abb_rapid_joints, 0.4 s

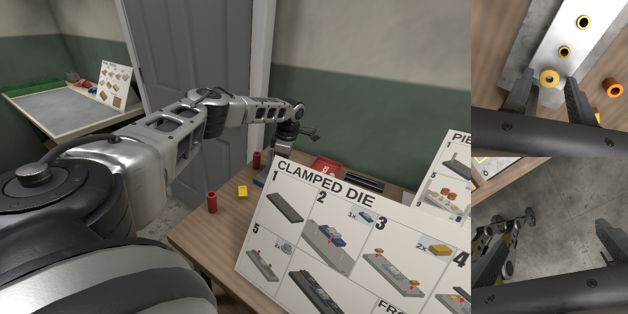R joints 101 -7 63 102 72 115 78, 305 -461 369, 0 0 -100, 0 -100 0, 110. L joints 83 42 -99 46 96 -76 -58, 565 408 80, 0 0 -100, -88 -48 0, 40. Torso joints 482. Base. Head 52 36. Camera 94 69 521, 50 64 -58, 79 -62 0
T_ROB_R: MoveAbsJ [100.8,-6.9,62.6,102.3,71.9,115.0,78.0], vmax, fine, tool0;
T_ROB_R: g_MoveTo 110.0;
T_ROB_L: MoveAbsJ [83.2,41.9,-99.4,45.8,96.2,-76.2,-58.0], vmax, fine, tool0;
T_ROB_L: g_MoveTo 39.9;
Set_torso [482.0];
Set_base [0.0,0.0,0.0];
Set_head [51.8,35.6];

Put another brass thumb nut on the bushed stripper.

T_ROB_R: MoveAbsJ [100.7,-7.0,62.7,102.5,71.9,114.8,77.9], vmax, fine, tool0;
T_ROB_L: MoveAbsJ [91.9,50.0,-100.2,59.7,95.3,-83.0,-56.9], vmax, fine, tool0;
Set_torso [483.4];
Set_head [51.7,35.6];
